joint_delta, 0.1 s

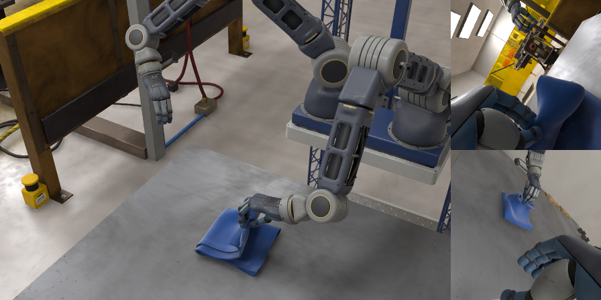R joints 61 38 8 90 37 71 -126, 563 -465 963, 5 7 -100, 60 79 9, 35, tips 13 15 104, 17 63 106, 4 64 105, -11 64 102. L joints -12 52 -8 95 90 66 -150, 727 -98 878, 14 -44 -89, -1 89 -45, 5, tips 12 -33 102, 17 -50 105, 4 -50 105, -10 -46 102. Torso joints 510. Camera 1534 369 1779, -67 -44 -60, -53 85 -2

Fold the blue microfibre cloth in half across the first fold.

R500500500500500500500501t500501500i500500500m500499500r500499500 L532537510493504532459495t501495498i500504499m500501500r500499500
